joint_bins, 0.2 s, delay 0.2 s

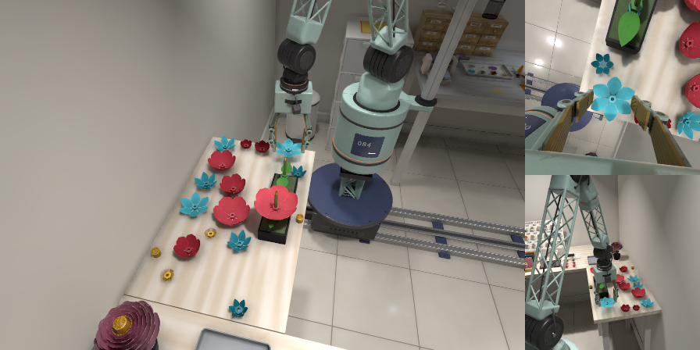R joints 41 24 139 0 17 -50, 400 -319 74, 1 -1 -100, 17 -99 1, 94. Torso joints 22. Base. Camera 1278 -208 788, -69 -17 -70, -23 97 0

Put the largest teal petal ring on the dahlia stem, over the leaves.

120 121 113 127 150 142 129 128 128 128 128
